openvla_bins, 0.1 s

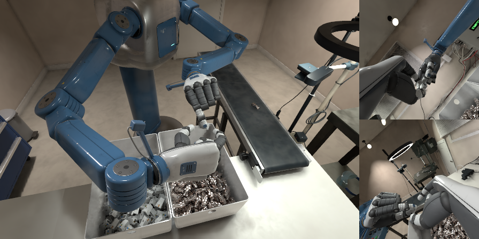R 72 36 554, 23 -38 90, 97 15 -18, 34, tips 22 28 177, 22 105 178, 9 62 106, -14 57 94, -30 56 85. L 79 8 592, 28 94 -21, 15 17 97, 3, tips 23 -48 176, 23 -80 178, 9 -64 89, -15 -61 79, -31 -59 72. Camera 745, -2 -71 -70

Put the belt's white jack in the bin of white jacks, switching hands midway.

129 126 132 128 128 128 46 128 129 128 128 126 128 128 128 128 128 128 128 128 128 128 128 128 128 128 128 128 0 128 128 128 128 128 128 128 128 128 128 128 128 128 128 128
